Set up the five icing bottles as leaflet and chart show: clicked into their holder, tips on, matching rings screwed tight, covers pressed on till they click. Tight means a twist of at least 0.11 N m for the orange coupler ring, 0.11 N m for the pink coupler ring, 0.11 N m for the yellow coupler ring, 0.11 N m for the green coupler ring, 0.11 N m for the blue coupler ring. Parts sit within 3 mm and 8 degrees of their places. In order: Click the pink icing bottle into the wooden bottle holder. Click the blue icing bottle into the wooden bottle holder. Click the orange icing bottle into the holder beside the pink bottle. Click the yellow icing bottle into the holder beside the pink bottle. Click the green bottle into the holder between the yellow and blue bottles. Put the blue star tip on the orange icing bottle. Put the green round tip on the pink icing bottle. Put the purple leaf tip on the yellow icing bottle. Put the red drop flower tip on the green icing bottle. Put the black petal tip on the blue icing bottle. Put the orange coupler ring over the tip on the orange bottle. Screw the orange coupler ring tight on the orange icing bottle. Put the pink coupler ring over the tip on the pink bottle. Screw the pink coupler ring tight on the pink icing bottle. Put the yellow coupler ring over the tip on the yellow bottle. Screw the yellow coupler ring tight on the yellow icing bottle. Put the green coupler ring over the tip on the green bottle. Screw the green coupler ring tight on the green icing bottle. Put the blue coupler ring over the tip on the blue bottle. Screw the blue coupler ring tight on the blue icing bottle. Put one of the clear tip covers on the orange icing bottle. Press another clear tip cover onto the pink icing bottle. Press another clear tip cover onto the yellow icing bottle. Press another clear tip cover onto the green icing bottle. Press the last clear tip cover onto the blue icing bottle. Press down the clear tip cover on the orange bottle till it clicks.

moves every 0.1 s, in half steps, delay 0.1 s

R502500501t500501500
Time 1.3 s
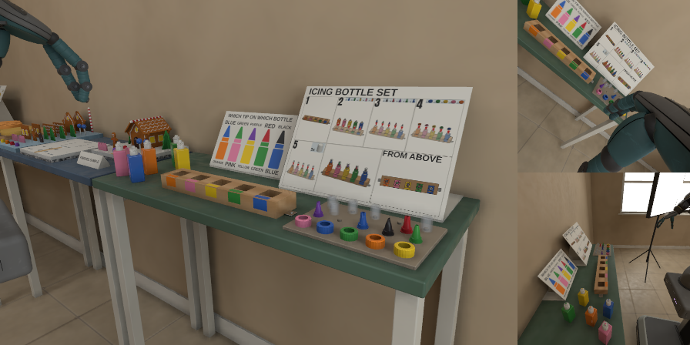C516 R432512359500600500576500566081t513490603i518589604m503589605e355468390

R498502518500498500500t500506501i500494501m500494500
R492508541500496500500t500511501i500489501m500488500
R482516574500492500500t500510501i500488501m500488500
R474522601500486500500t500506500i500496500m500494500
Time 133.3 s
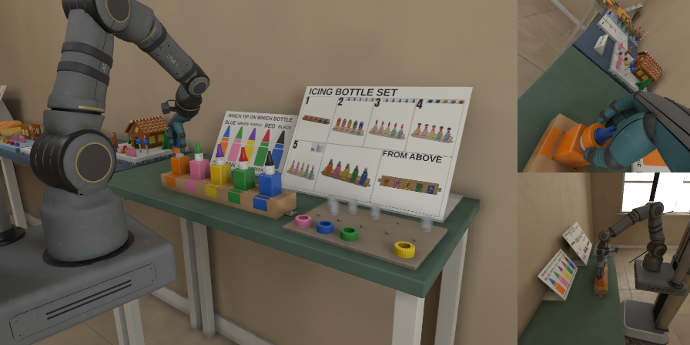C516 R439559504500600500451500587026t512520604i521557605m505558604e431479418

R502502497500590500500
R499502497500578500500
R498502499501572498500t504515496
R498502499500568500500
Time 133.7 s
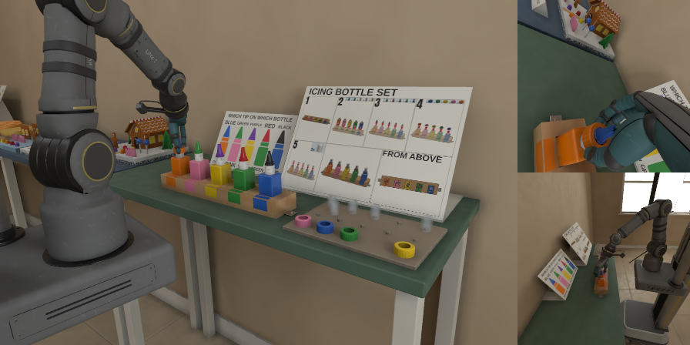C516 R440559503500600500504501600026t512520604i521558605m505558605e424476411

R500502500500566500500
R500502500500566500500
R500502500498576499500
R502502501499592497500
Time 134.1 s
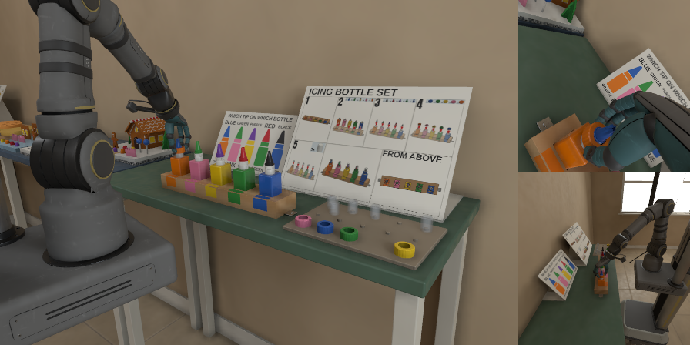C516 R439559503499600500542501591026t513520604i521558605m505558605e422476409

R502502501499608497500
R503500502501620496500
R503500502499626497500
R502500501499630497500
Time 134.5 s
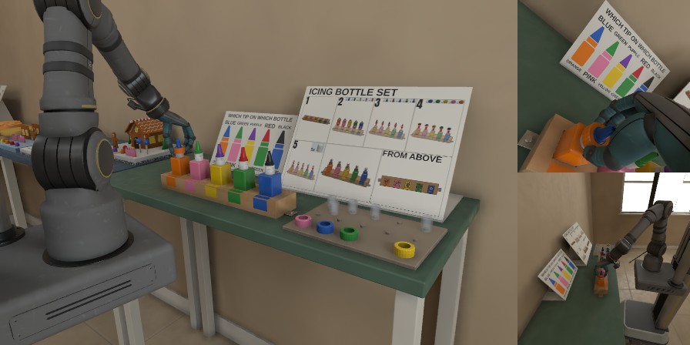C516 R440559503499600500588501548026t514520604i521558605m505558605e420477416

R502500501498632499500
R502502501498632499500
R503502499498630499500
R503502499498630499500
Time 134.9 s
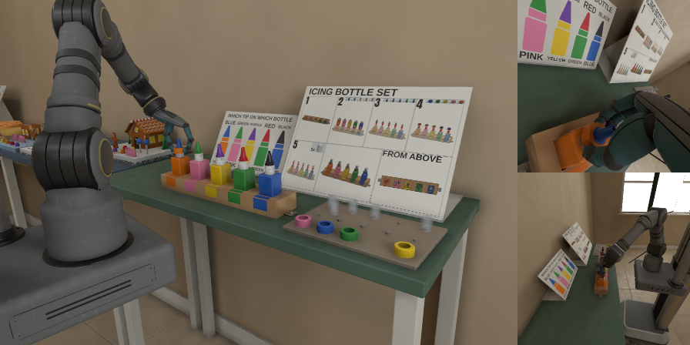C516 R440559503499600501596501473026t514520604i521558605m505558604e418484432

R501500498498620499500
R503500499497600501500
R503500499497572501500t501509498i499496499m500496499
R503500499499540502500t500501500i500499500m500499500
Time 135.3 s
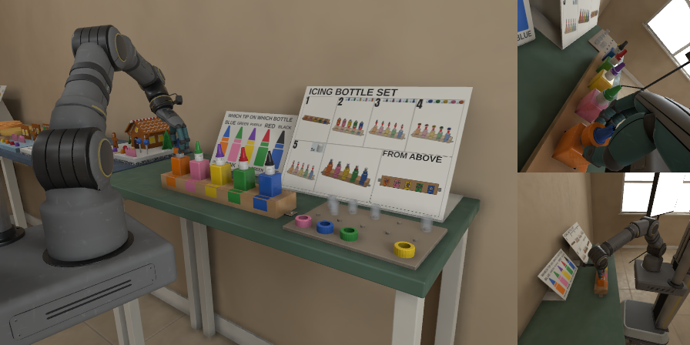C516 R440559503500600501558501419026t514520604i521558605m505558604e418495445

Rt500499500i500501500m500501500
R503498499500504500500t501499500i500502500m500502500
Rt501499500i500503500m500502500
Rt501498500i500503500m500503500
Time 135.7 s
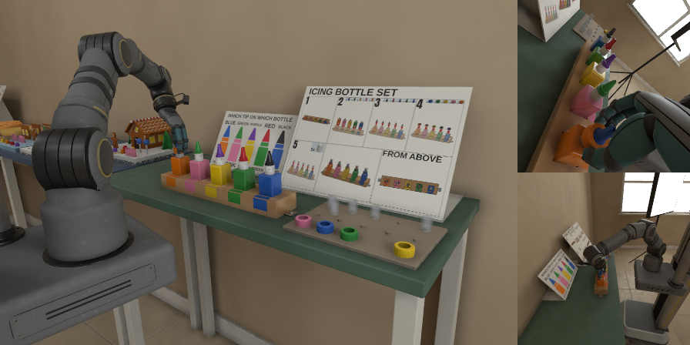C516 R440559504500600501548501412030t513518604i521560605m505559605e420498448

Rt500494500i500505500m500506500
Ri499505500
R501500498t499496500m500504500
hold
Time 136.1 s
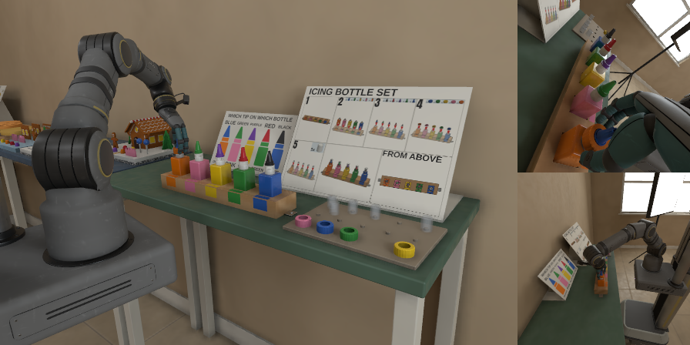C516 R440559504500600501548500412040t513513604i520565605m505565605e420498448

R501498498
R501496498
R501496498500484500500
R501498498500462500500
R499498497500426500500
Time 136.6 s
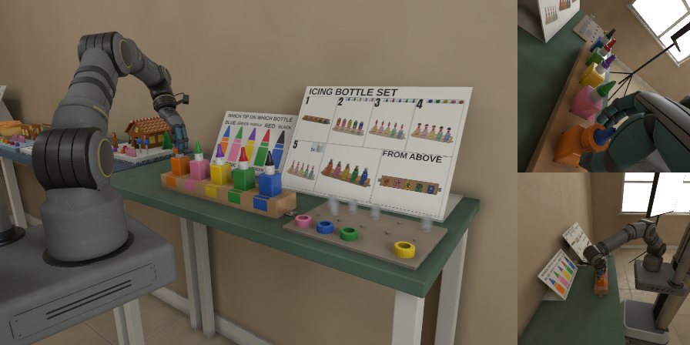C516 R440559504500600501548500412042t513512604i520566605m505566605e419498448

R501494498500396500500
R501494498500376500500
R501494498500366500500
R499498497501364498500
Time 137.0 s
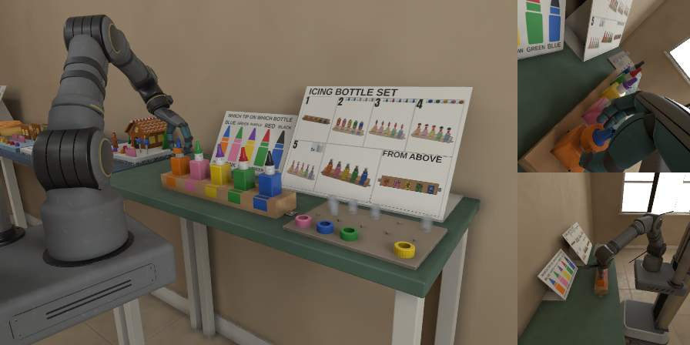C516 R440559503500600500587501450042t513512604i520566605m505566605e417489439

R498498499501364498500
R499498497501364498500
R500498500500364500500
R501498498500376500500
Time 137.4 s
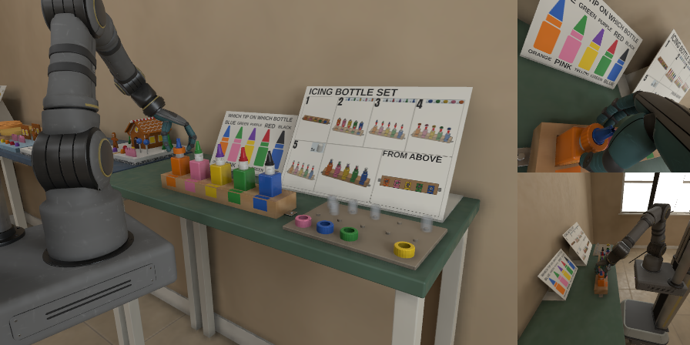C516 R439559503500600500596500528042t513512604i520566605m505566605e419479422

R501498498502390501500
R501498498502404501500
R503498499502414501500
R504498501502424501500
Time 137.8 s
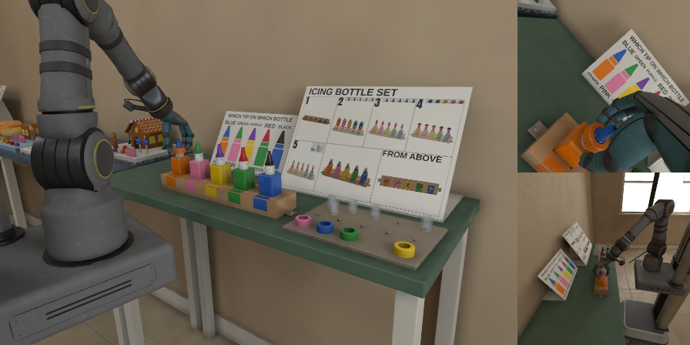C516 R439559503500600499555500583042t513512604i520566605m505566605e421476410

R506498502500430500500
R506498502500432500500
R504498501500424500500
R502500501502416501500
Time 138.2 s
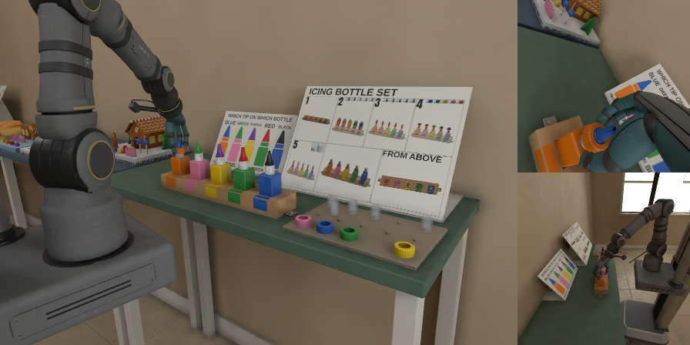C516 R439559503500600499515501599042t513512604i520566605m505566605e423476409

R502498501502408501500
R501498503502394501500
R501498503502380501500
R502498501502368501500
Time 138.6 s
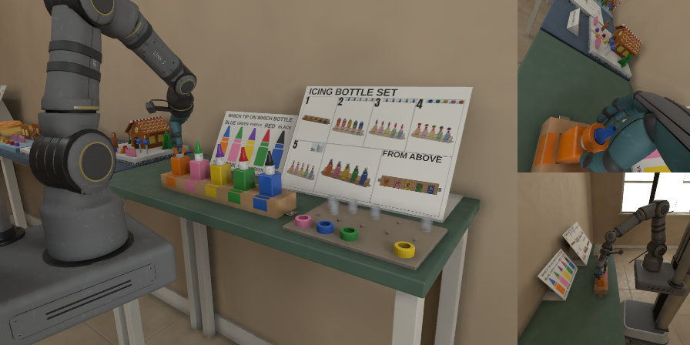C516 R439559503501600499464501593042t513512604i520566605m505566605e427477414

R503498499502364501500t500502500i500499500m500499500e553546587
R504500498500362500500t500506500i500495500m500496500
R501502498500364500500
R504502498498382499500i500496500m500496500
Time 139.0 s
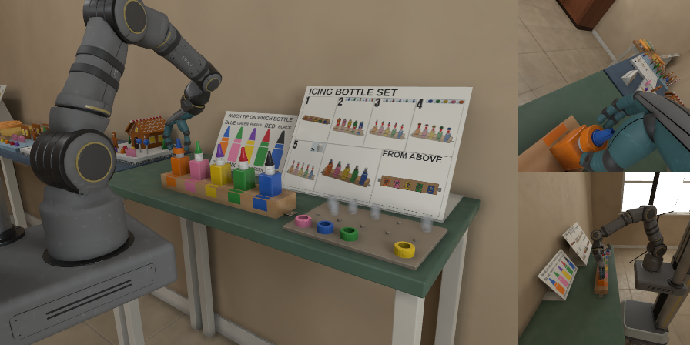C516 R439558503500600501408500540039t513514604i520565605m505565605e436484428

R501502498498406499500t500504500i500496500m500496500
R501504498498440499500t500504500i500496500m500496500
Rt500504500i500496500m500496500
R501506498t500499500i500496500m500498500
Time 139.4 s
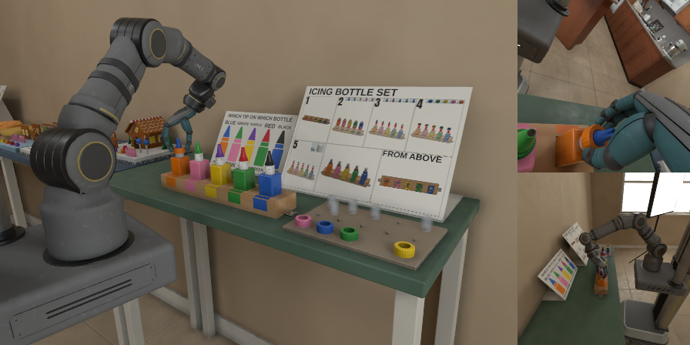C516 R439559503500600501402500480029t513518604i520559605m505560605e441493439

R501506498500500500500t500502499i500499500m501500500
R501506498500522500500t500509498i500498499m500498499
R503502499500548500500t501516496i499496498m500495498
R501500498500582500500t501517496i499494499m499493498
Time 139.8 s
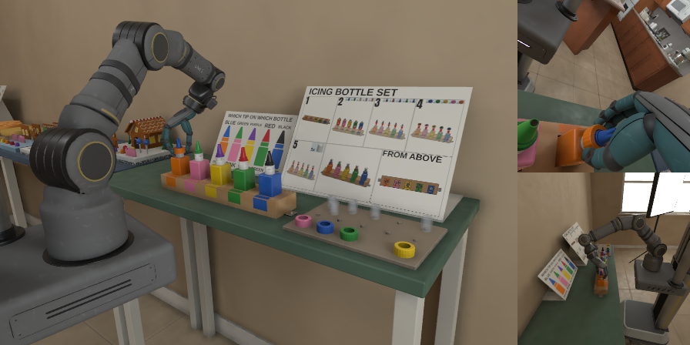C516 R439560503500600500402500479028t513518604i520558605m506559605e441494440

R501500498500608500500
R501500498502624501500i499493499
R501500498502630501500
R503500499502630501500
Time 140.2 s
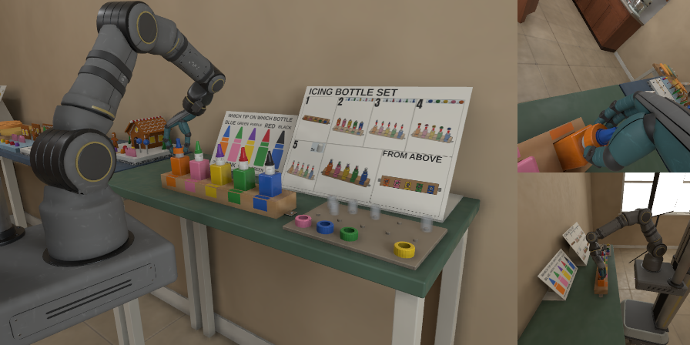C516 R439560503500600500406500534026t513520604i520558605m505559605e438485429

R503500499500630500500
R503500499500624500500
R504500498500614500500
R504500498500602500500
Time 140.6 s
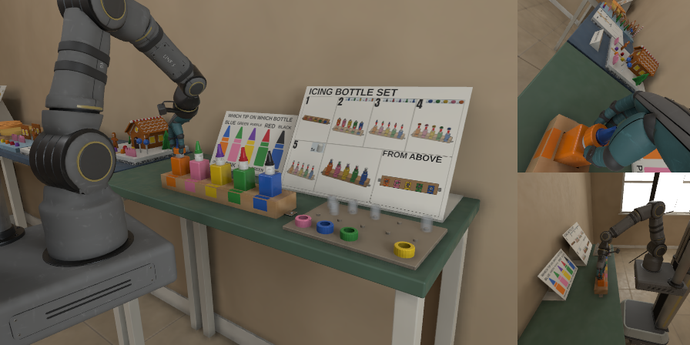C516 R439560503500600500457500590026t513520604i520558605m505559605e429477416

R503500499500586500500
R500500500502574501500
R500502500501566498500
R500502500500566500500
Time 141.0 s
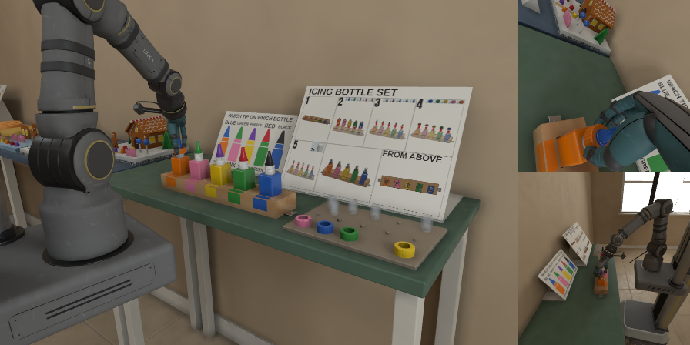C516 R439560503500600499505501600026t513520604i520558605m505559605e423475410

R502502501498570499500
R503502502498578499500
R504502501499586497500
R504502501499602497500
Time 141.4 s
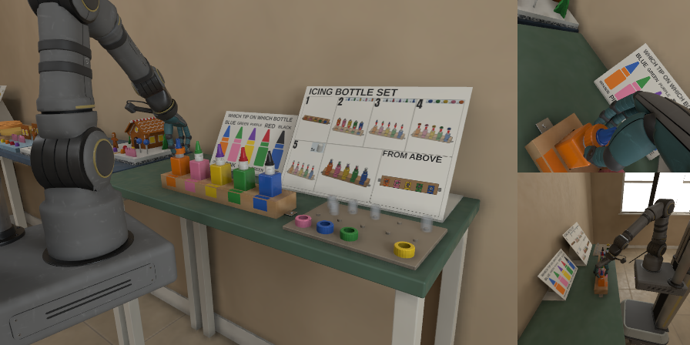C516 R439560503499600500549501587026t513520604i520558605m505559605e421475410

R504502501499616497500
R504502501498628499500
R504502501498632499500e472538594
R503502499498632499500
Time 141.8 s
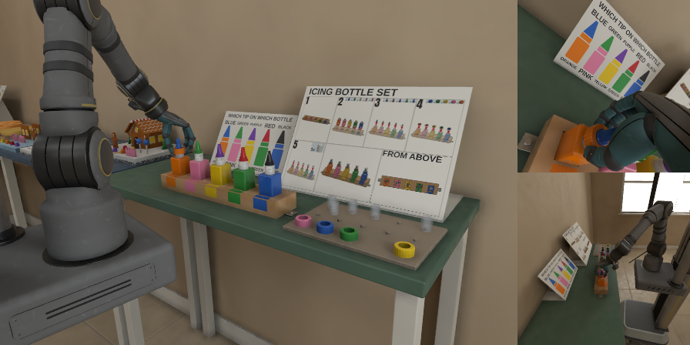C516 R439560503499600501591501540026t513520604i520558605m505559605e419478419

R503502499498630499500
R501502498498614499500
R501502498497598501500
R501502498497584501500
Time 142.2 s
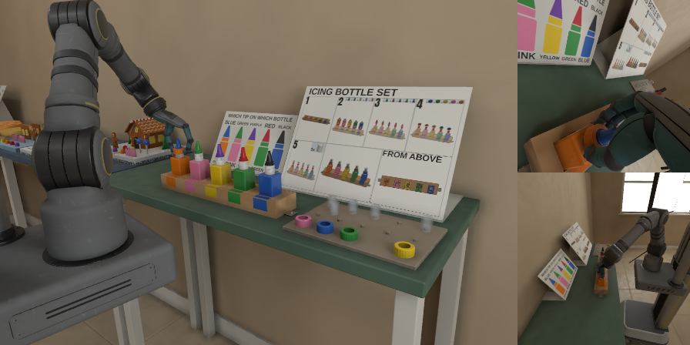C516 R440560503500600502594501466026t512520604i520558605m505559605e415486435

R501502498497580501500t504514497i499493498m500491497
R501502498497580501500
R499502497497576501500
R499500497499554502500
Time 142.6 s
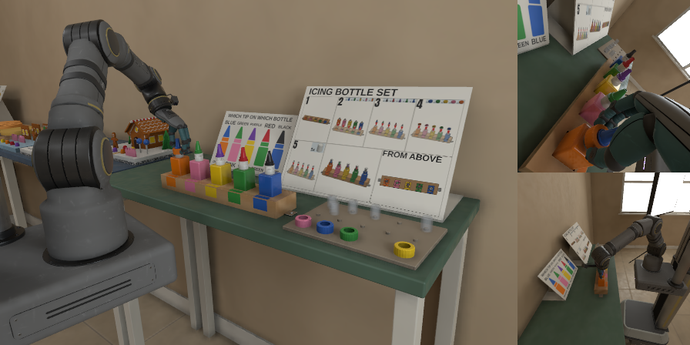C516 R440560503501600501568501426026t510520604i520557605m505560605e416494444

R499500497t508515497i499495499
R499500497499510502500
hold
Rt510515496
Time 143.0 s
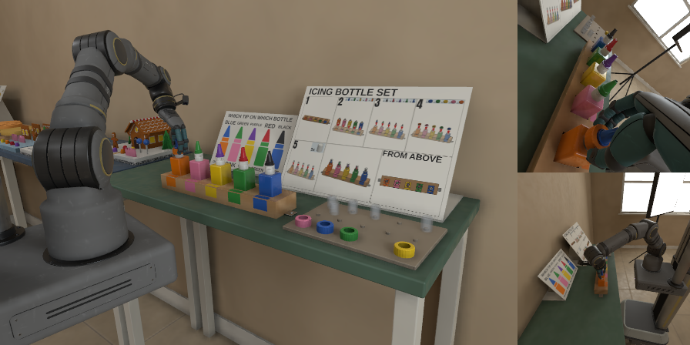C516 R440560503501600501549501413025t509520604i521556605m505560605e417498448

Rt508511498i498496499m500493498
Rt503504500i499498500m500498500
R501502498t500499500i500501500m500501500
Rt500499500i500501500m500501500
Rt500498500i500502500m500502500
Rt500498500i500502500m500503500
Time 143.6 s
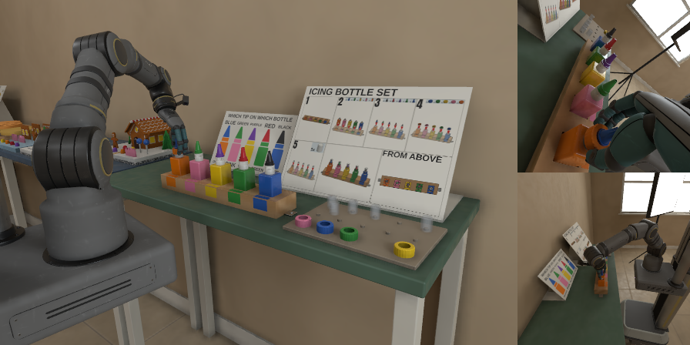C516 R439560503500600501548500412029t508518604i521558605m506561605e417498448

Rt501494500i500506500m500506500
Rt502494500i499507500
Rt503496500m500503500
Rt503498500
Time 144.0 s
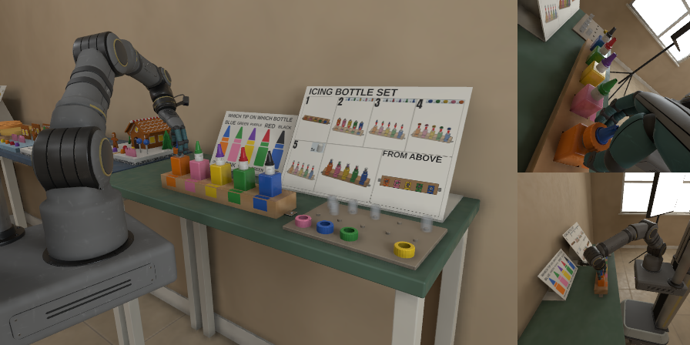C516 R439560503500600500548500412039t509514604i521564605m506566605e417498448

hold
hold
R501498498
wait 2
R503496499
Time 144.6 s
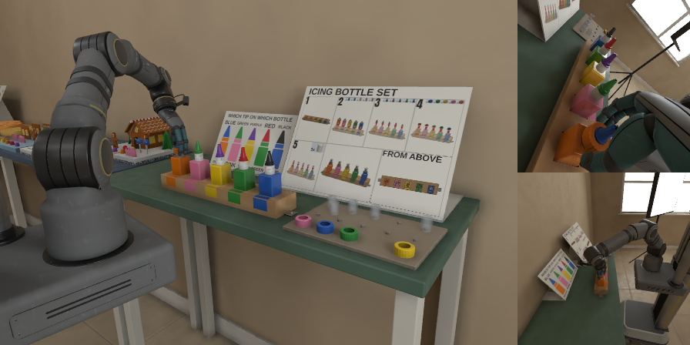C516 R439560503500600500548500412042t512512604i520566605m506567605e417498448

R503492499
R503470499
R505448496t501499500i500501500m500501500
R518424483
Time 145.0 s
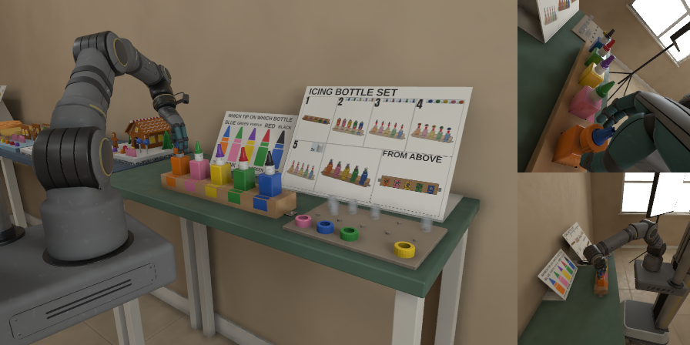C516 R440558503500600500548500412042t512512604i520566605m506567605e417498448

R535418465i500501500
R561438440
R580466419
R595490407
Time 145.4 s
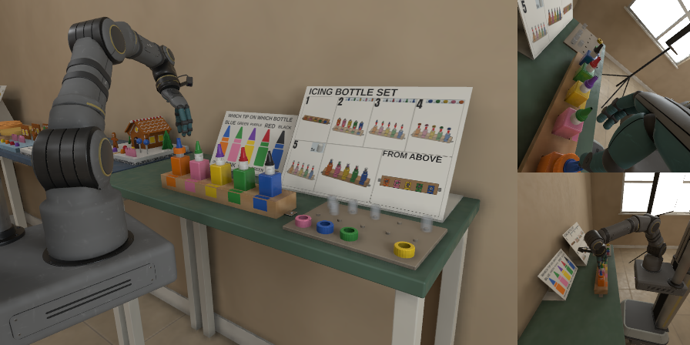C516 R446546497500600501548501412044t513511604i520567605m506568605e419492443

R600498403
R598500402
R598500402
R599498400
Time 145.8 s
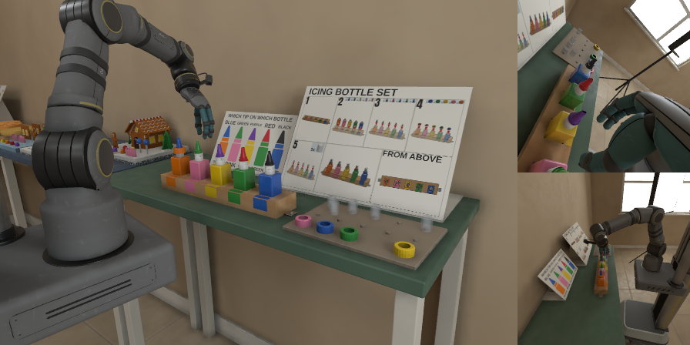C516 R463545481500600501548501412044t513511604i520567605m506568605e423483431

R600498403
R598498402
R598500402
R598500402
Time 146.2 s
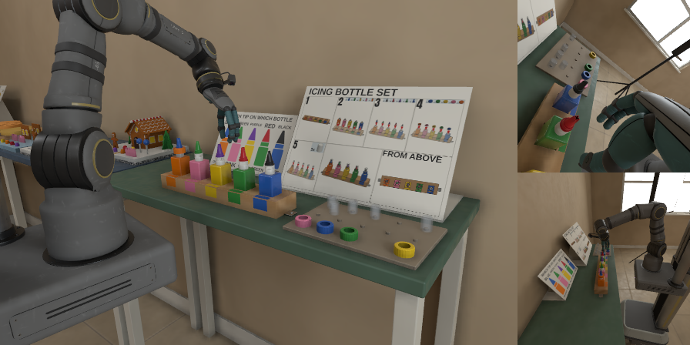C516 R480545464500600501548501412044t513511604i520567605m506568605e426479421

R600500403
R600500403
R597504404498496499500
R589528412498482499500
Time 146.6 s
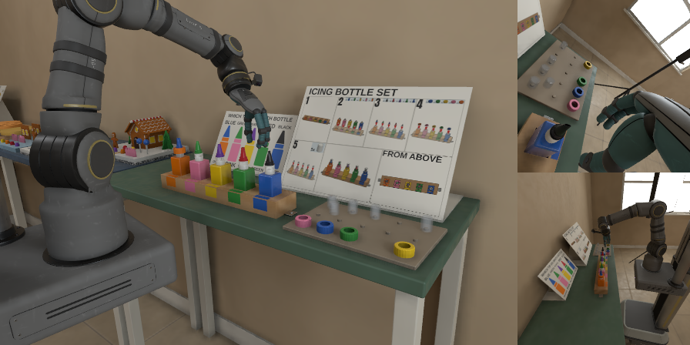C516 R497545447500600501548501412044t513511604i520567605m506568605e428477415

R576552425498462499500
R558566445500434500500
R541564460500412500500
R529558471501398498500
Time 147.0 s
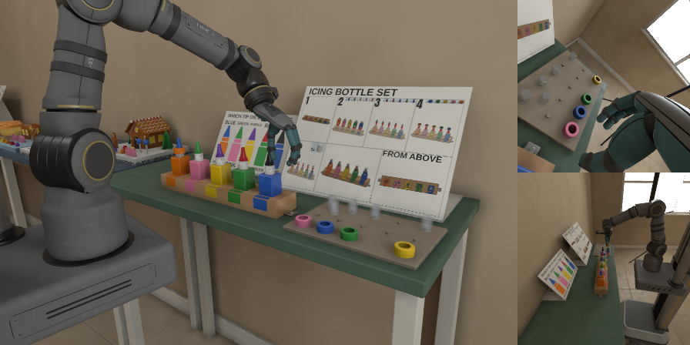C516 R509553435499600500568500427044t513511604i520567605m506568605e430477412

R522554478501392498500
R519550482503392499500
R517548485502396501500
R515538488503416499500
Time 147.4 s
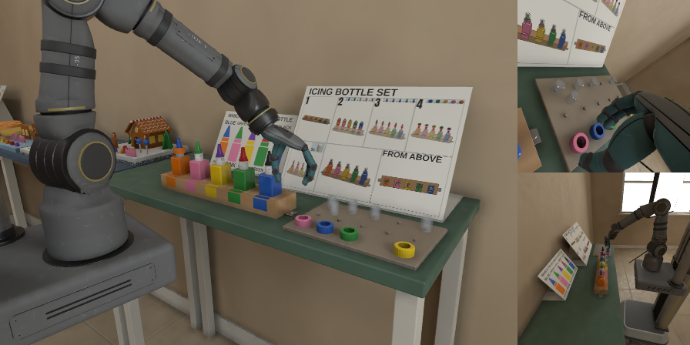C516 R513563431499600500598501480044t513511604i520567605m506568605e428475403

R512528489501438498500
R510518492501454498500
R510516492501460498500
R510516492501462498500
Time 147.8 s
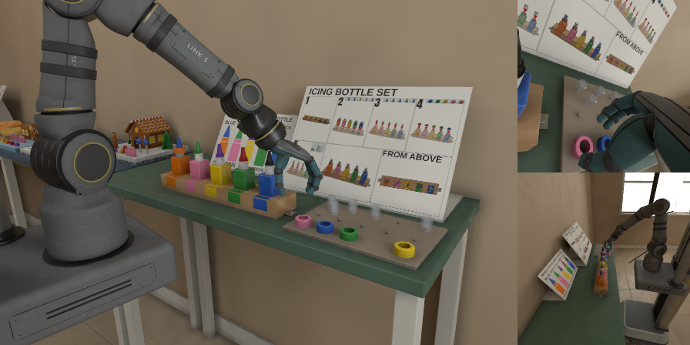C516 R515568429499600500598501518044t513511604i520567605m506568605e429475402

R511518491498464499500
R511522491500460500500
R511526491500454500500
R514530490501450498500e546512492
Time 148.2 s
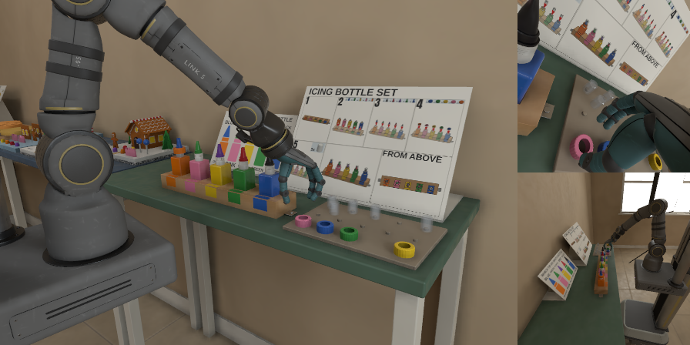C516 R516571427499600499592501539044t513511604i520567605m506568605e433476403

R512524493501458498500
hold
hold
hold
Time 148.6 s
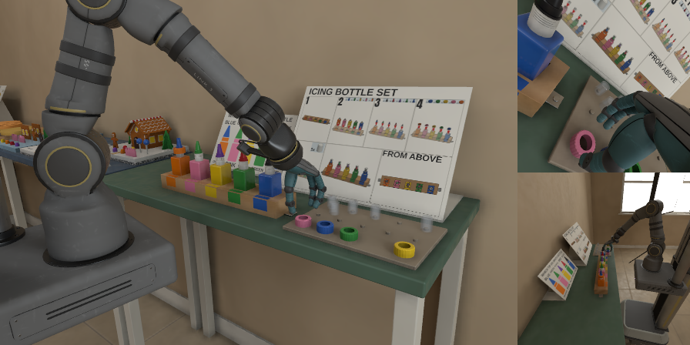C516 R518575426500600500581500558044t513511604i520567605m506568605e439477402

R503500499
hold
hold
R500508500
R500522500t500501500m500499500
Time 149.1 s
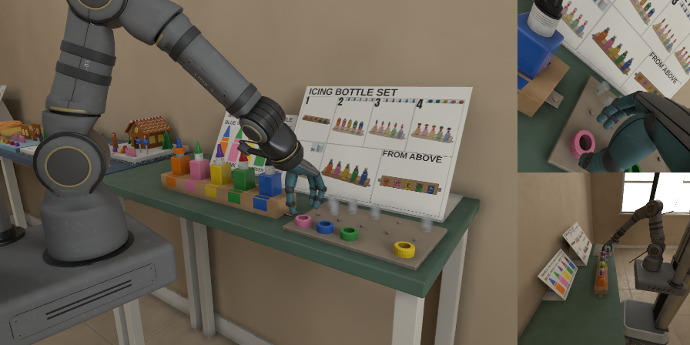C516 R518575426500600500581500558044t513511604i520567605m506568605e440478402

R500534500i500499500
R502540501t500506500i500497500m500497500
R502534501t500503500
Rt500504500
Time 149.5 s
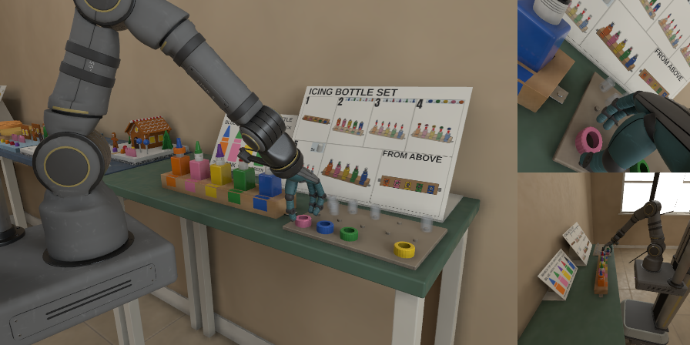C516 R518580426500600500581500558041t513513604i520566605m506566605e443479402

Rt500510499i499495500m500495499
Rt500503500i500498500m500498500
Rt500506499i500496499m500496499
Rt500497500i501500500m500496500
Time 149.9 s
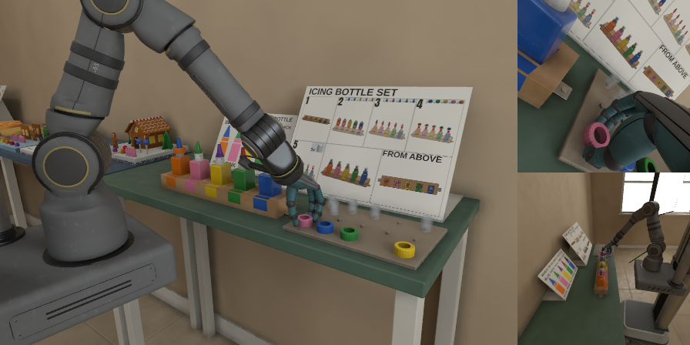C516 R518582426500600500581500558030t513520604i520562605m506562605e445479402

Rm500495500
Rt500502500i500499500m500499500
Rt500511498i499496499m500499499
hold
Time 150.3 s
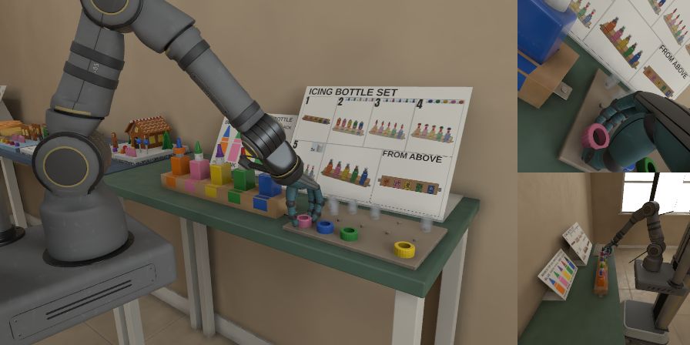C516 R518582426500600500581500558031t513517604i521562605m506559605e445479402

Rt500506499i499498500
Rt501506499i499497500m500497499
Rt501507499i500496500m500496499
Rt501508498i500495499m500495499
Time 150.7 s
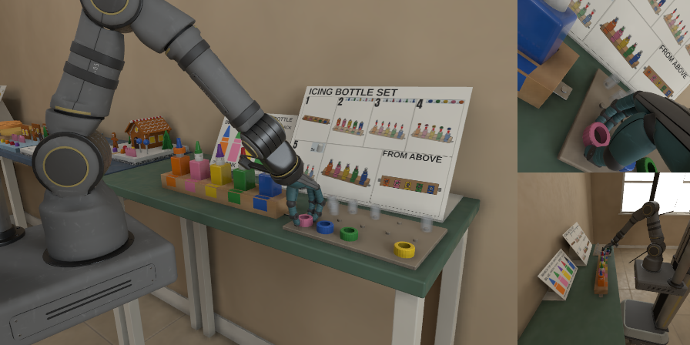C516 R518582426500600500581500558028t513521604i520561605m506561605e445479402

R500502500t501510498i500494499m500494499
Ri499494499
Rt501511498
Ri499494499m499494498
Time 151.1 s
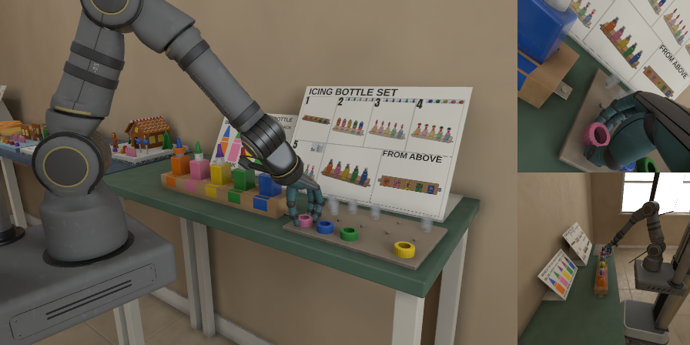C516 R518583426500600500581500558027t513521604i520560605m506560605e445479402

Rt501512497
Rt501513497i499493499m500493498
R499494502500498500500t501514496i499492498
R497476505501490498500t501515496m500492498
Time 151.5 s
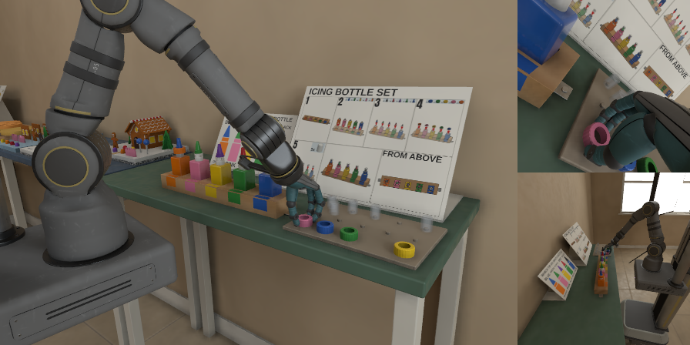C516 R518583426500600500581500558026t513521604i520560605m505560605e445479402

R491450513501478498500
R479422525501452498500
R468402534500428500500
R458392542499410502500
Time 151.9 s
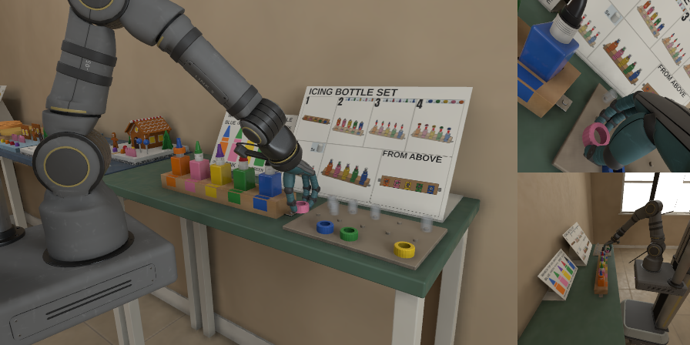C516 R517576428501600501574499568026t513521604i520560605m505560605e440478402

R455388542499402502500
R453388546499398502500
R450394551499396502500
R439416563499396502500
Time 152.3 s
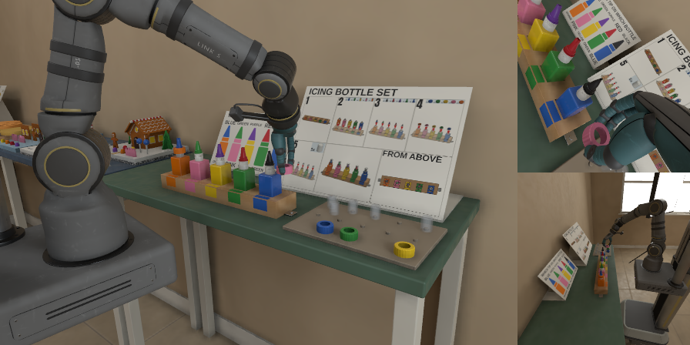C516 R509557435501600500527500596026t513521604i520559605m505559605e435476400

R428442577499396502500
R418470587501396503500
R412488593501396503500
R410498596501396503500
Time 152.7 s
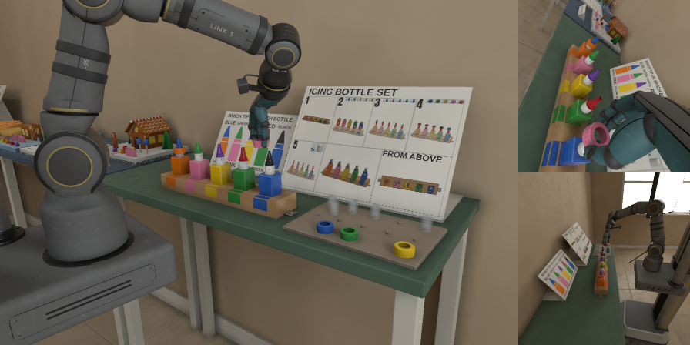C516 R496545449501600499460501592026t513521604i520559605m505559605e437477403

R410500596502396501500
R410500596502398501500
R409500594502398501500
R409500594500398500500
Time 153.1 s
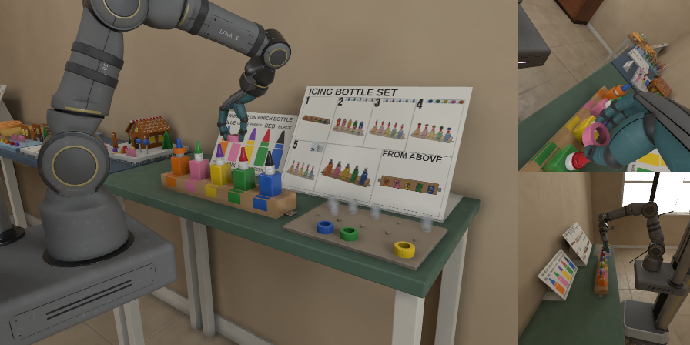C516 R480545465501600500414500552026t513521604i520559605m505559605e442479410

R409500594500398500500
R412502593500400500500
R416506588501406503500
R427512574502424501500
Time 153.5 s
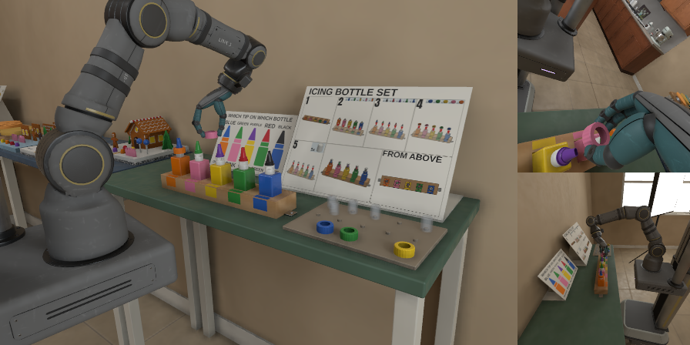C516 R466545480501600500400501500026t513521604i520559605m505559605e446485421

R444516556502444501500
R467512531500470500500
R486506514500486500500
hold
